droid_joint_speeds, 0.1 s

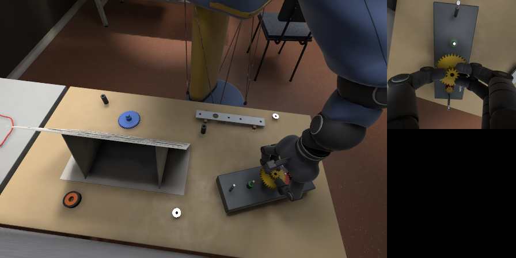R joints -25 121 -12 102 -46 20 -28, 564 -761 937, -2 0 -100, -77 63 2, 16, tips 0 -22 159, 15 17 159, -15 17 160. Torso joints 722. Base. Camera 464 -1059 1472, -29 45 -85, 80 59 4

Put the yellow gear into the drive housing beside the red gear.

[-0.05, -0.01, 0.03, -0.02, 0.01, -0.01, 0.00, 0.99, 0.000, 0.000, 0.000, 0.000, 0.000, 0.000, 0.000, 0.000, 0.000, 0.000, 0.000, 0.000, 0.00]
